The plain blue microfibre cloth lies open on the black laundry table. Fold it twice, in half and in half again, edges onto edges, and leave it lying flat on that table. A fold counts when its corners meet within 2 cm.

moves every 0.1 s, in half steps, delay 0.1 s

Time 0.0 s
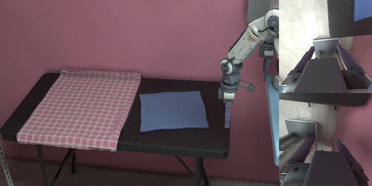C532 R636751678500600500519500598080e639623642 L574746585500600500519500598080e603625549

hold
R482502498500494500500 L499504504500498500500
R455508498502486502496 L495508511502494498496
R415516495504474501500 L491518521504490498500
R376522492504464503492 L486526532503484496492
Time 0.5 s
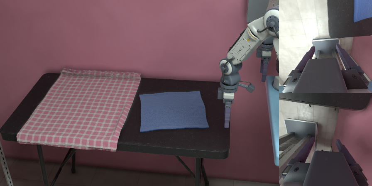C532 R631751678500600501514499599076e638623642 L574747586501600501517499599076e603626550

R349528487505458505500 L485532540503480494500
R337530485505458507491 L482534545503478494491
R336530483505462507500 L482534545505478493500
R334528481503466508489 L482534547505478493489
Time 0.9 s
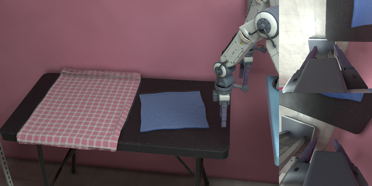C532 R606756675497600503490496599059e626626645 L571752593504600503505497600059e598630556

R334528479503472510500 L482534547505478491500
R333526475501476510490 L482532549505478491490
R333526473501482510500 L482532551505478489500
R333524469499486510492 L483532553505476489492
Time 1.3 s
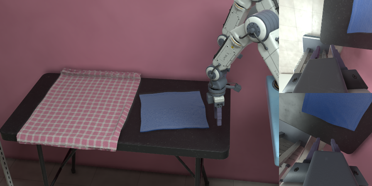C532 R577761672492600504474494596038e610632646 L568758602508599506492495600038e592636563

R334524465500490512500 L483532557502476488500
R336524461498492512500 L483532559504476487500
R337524457496496513500 L486532560504478487500
R339526452496498513500 L486532562504478485500
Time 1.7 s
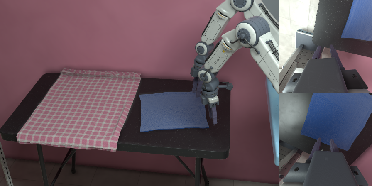C532 R549766666486599503468492594030e594640644 L565764612515598510477494597030e586643569

R342528446494500513500 L488534566504478483500
R343532442494500513497 L489538568506478481497
R349538437492502513500 L491544570505478479497
R352544432490504513500 L493550573505478479500
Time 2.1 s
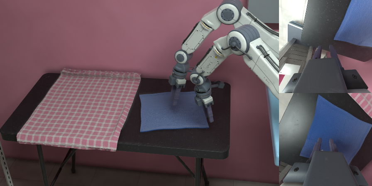C532 R521771656479598500468493595027e581651640 L563770623523596514463495593027e581653576

R362554429489506511500 L495556573505480477500
R372560428489506511500 L499560571505482477500
R393560433489506509500 L500558561505486479500
R418552446491504509500 L502550550504490483500
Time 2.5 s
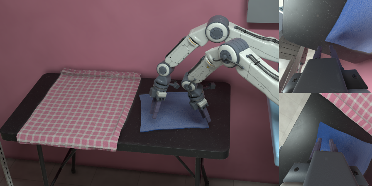C532 R497780644473596495471497596027e569668634 L562780636534592520452499588027e575669582

R449536466 L502534532505494489500
R474520483 L502518516
hold
R498500500498500500500
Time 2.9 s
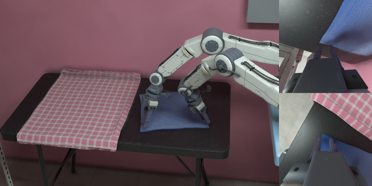C532 R488786638470595492472499596027e564680631 L562786641539589523449500586027e572680585

hold
hold
hold
R500502502 L498502502
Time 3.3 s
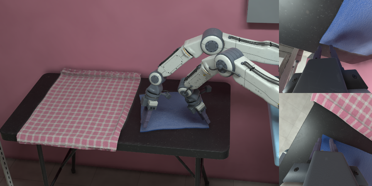C532 R488786638470595491472500596027e563680632 L562786641539589523449500586027e572680585

R501506504 L497506504
R501510506 L497510506
R501512508500502500500 L497510506
R501512508 L497510506
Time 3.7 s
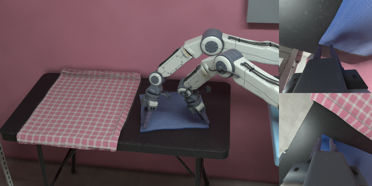C532 R488787638471595491472500596027e563681632 L562787642539589523449500586027e572681585

R501512508 L497510506
R501512506 L497512506
R501512504 L499512504
R502512502 L500514502
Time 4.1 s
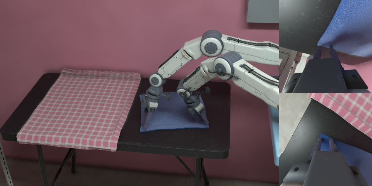C532 R489790640470595491473500596027e563683633 L561789643539589523449500586027e572684586

R502514500 L500514500
R500514500 L500514500
R500514500 L500514500
R500514500 L500514500
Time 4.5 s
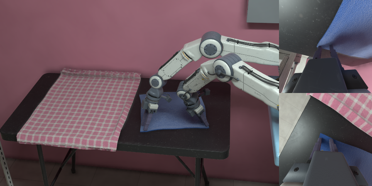C532 R489792640470595492473500596027e563684633 L561792643539589523449500586027e572686586

R500516500 L500516500498498500500
R500500500 L500500500500500500500
hold
L500500500500500500500
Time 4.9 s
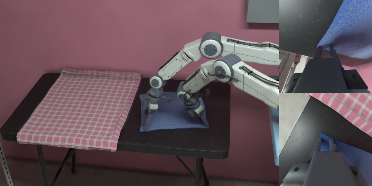C532 R489792640470595492473500596027e563685633 L561792643539589523449500586027e571687586

hold
hold
hold
L500504500
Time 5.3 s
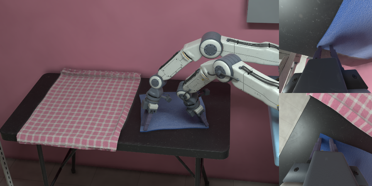C532 R489792640470595491473500596027e563685633 L561792643539589523449500586027e571686586

R500504500500500500490 L500506500500500500490
R501504504 L498506502
R501504508500500500490 L495504505500500500491
R500504512 L491504509498500500491
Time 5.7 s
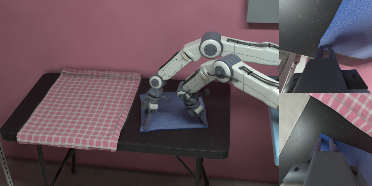C532 R489792640470595491473500596027e563685633 L561792644539589524449500586009e571687586

R500504514 L489504511
L491504509500500500495
R501504506500500500491
R502498500500500500491 L498498498
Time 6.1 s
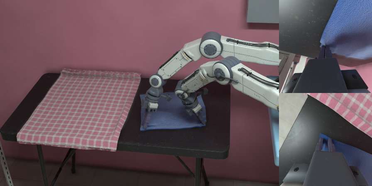C532 R488792642470595491473500596007e563685634 L559792645539589523449500586003e571689587

R501492494500500500495 L499492494
R500486488 L500484488
R500480484 L500480486
R500484488 L500484488
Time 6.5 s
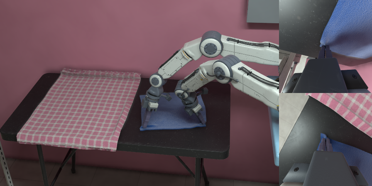C532 R489791641470595491473500596003e563684634 L559790644539589523449500586003e571688586

hold
hold
hold
R499500480 L499500480
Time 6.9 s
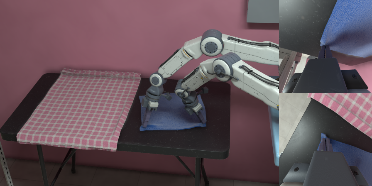C532 R489789640470595491473500596003e563682633 L559789643539589523449500586003e571685586

R501500458 L501500458
R501500429 L501500431
R504500419 L504498419
R502500423 L504498423498500500500
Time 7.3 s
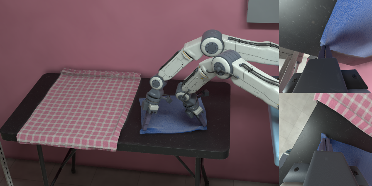C532 R489789632470595492473500596003e563681629 L559789635539589524449500586003e570681583

R504500439 L504498437
R501498464 L501500464
hold
L499500496
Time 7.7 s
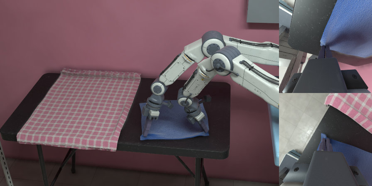C532 R489789622470595492473500596003e562679623 L560789625539589523449500586003e568675579

hold
hold
hold
R500478512 L500478512502500502500
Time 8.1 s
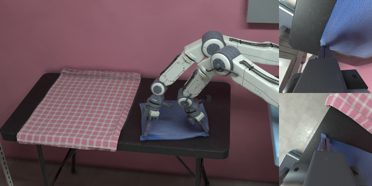C532 R489789622470595491473500596003e562679622 L560789625539589523449500586003e568674579

R499452526500500502500 L499454526
R498422549 L500426546505498505500
R498410563500500502500 L500412563507498505500
R498408579502500504500 L500410577509496507500
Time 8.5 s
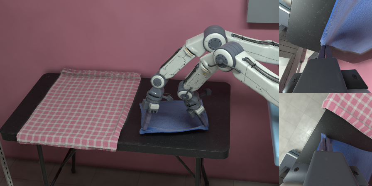C532 R489780627469595492473500596003e564674624 L559780630537590525448498586003e570671579

R498414591 L497416589511496507500
R497434603502500504500 L497434601513496508500
R495456614501500506500 L496456611515496510500
R495492618501500506500 L497492615515496510500
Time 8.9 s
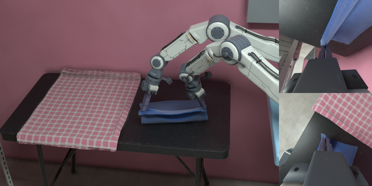C532 R489766643467594493473498596003e569666632 L559767646532589531447490584003e576665581

R497524615501500508500 L497524613517496508500
R496556607503500506500 L498554605515496508500
R497574599503500506500 L496572597515496508500
R497580585503500506500 L499580585513496506500
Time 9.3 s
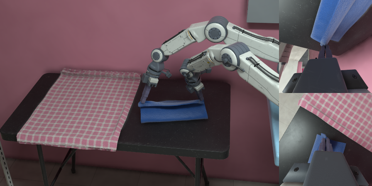C532 R488771663464593493473497596003e570672643 L558771665527588539446480582003e578675588

R497580573 L497580571513496504500
R497566553502500504500 L497566553511498505500
R499552538 L497552539508498503500
R499530520 L499530522
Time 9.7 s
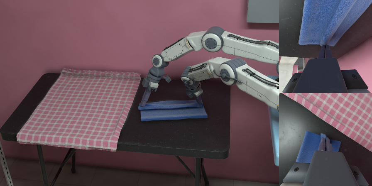C532 R487784675462592494473495596003e569687651 L558784677524586545445473579003e579694593

hold
R501502504
hold
L500500500500500502500
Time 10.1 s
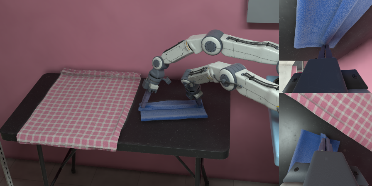C532 R487787677461592494473495596003e569691652 L558786679524585547445472579003e579701594

hold
hold
hold
hold
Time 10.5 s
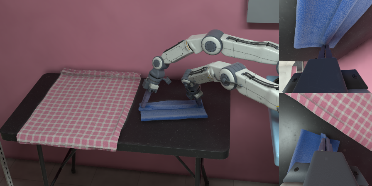C532 R487787678461592494473495596003e569691652 L558787679523585547445472579003e579700594

R500500502 L499500508
R499500506 L498500516
R499500510 L499500520
R499500510 L500500518
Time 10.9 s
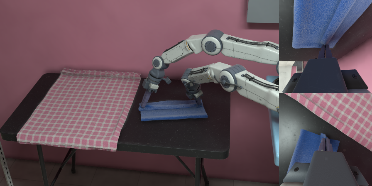C532 R487787678461592494473495596003e569691653 L558787681523586546445472579003e580702594

R499498508500500502500 L500498514
R501498506500500502534 L499500510500500500534
R501500504 L499500508502500500500
R499500506 L499500508504500499500
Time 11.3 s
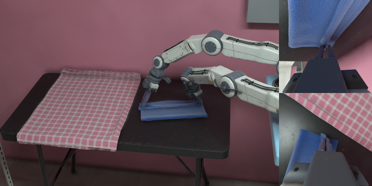C532 R487787679461592494473495596003e569692653 L558786683523586546445472579031e580709594

R500504514 L500496514506500499500
R501506522 L499492520510500501500
R500504530 L500490528514500500500e504542498
R500498532 L500486530514498500500e509560489
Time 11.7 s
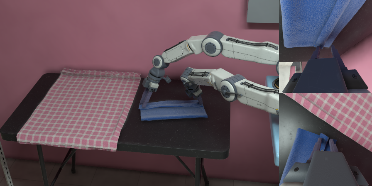C532 R487787682461592494473495596037e569694654 L558786686523583550445469578037e581713594

R500478528 L500474528512500500500e507544491
R501462522 L499458524510500501500e501466506
R516452516506494497500 L491456509507508511500
R540460515511484493500 L484466488501516524500
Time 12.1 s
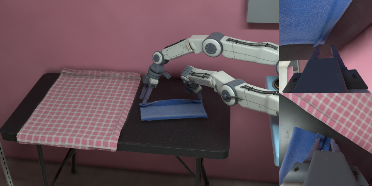C532 R487783687461592494473495596037e570696657 L558781691523580556446463575037e581718593

R568474511517472490500 L482482468499530538500
R586484513521462487497 L485490460498544547497
R594492510522456485500 L493496459497554551500
R596496510522454483500 L497498458497560551500
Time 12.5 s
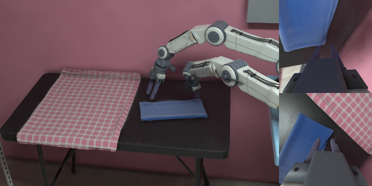C532 R499779689467594498457487589034e573683657 L555777686515584553471453583034e581697595

R596500506520454483500 L503500459496562549500
R594502506516454484500 L505500459496564545500
R589502505514452484500 L507500463494566543500
R589504505512452484500 L508500465493568541500
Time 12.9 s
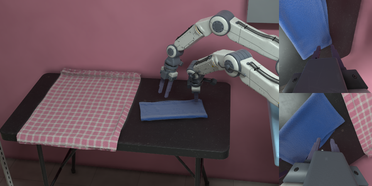C532 R516779690476597501432483571034e578671658 L555777679508588547518453586034e582686594

R587504503510452485500 L508502465495570539500
R587506503510454485500 L509504462495570539500
R585508503508454485500 L510508464495570537500
R587512501506452485500 L510510466492570535500
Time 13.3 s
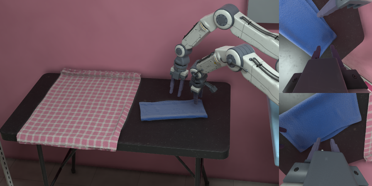C532 R531780691485599502413486548034e582665659 L557778672505591541562465571034e584680593

R585514501504452485500 L510516466492570533500
R585520503502454486500 L510520468492570533500
R581524504502456486500 L512528468492570531500
R579530502500458486500 L510534470492566529500
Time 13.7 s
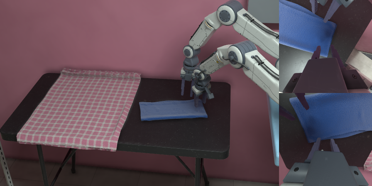C532 R546782692493600501402493521034e586662661 L558781667502593536591484538034e585677593

R565530502501464490500 L509534475493556525500
R551526502499472492500 L507532479494544519500
R532516500499482494500 L504520487496528513500
hold
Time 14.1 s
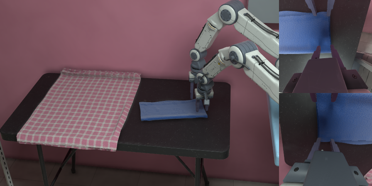C532 R557787692499600500400499500034e588662664 L560786662499595531600498507034e586677594

R504502499
L500500500
hold
hold
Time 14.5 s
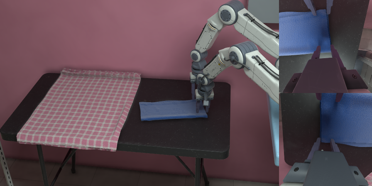C532 R558788692500600500400500497034e588663665 L560787662499595531600500503034e587678594

R497506494 L496508497
R493514491500502500500 L493516493502500498500
R493520489 L493522491
R493520495 L495522495
